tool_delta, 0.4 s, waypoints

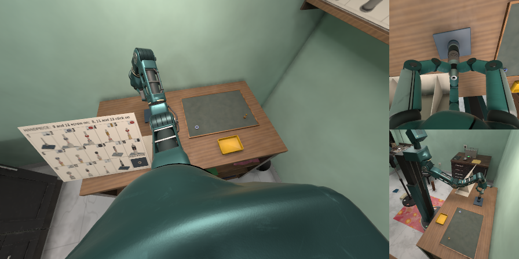R -251 514 514, 1 100 0, 90 -1 -43, 14, tips 0 -16 135, 13 7 136, -13 7 136. Base. Camera 1493, 0 86 52, 100 0 0

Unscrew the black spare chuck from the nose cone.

R501499499501501413486t500505497i493496496m507496496 B500500500
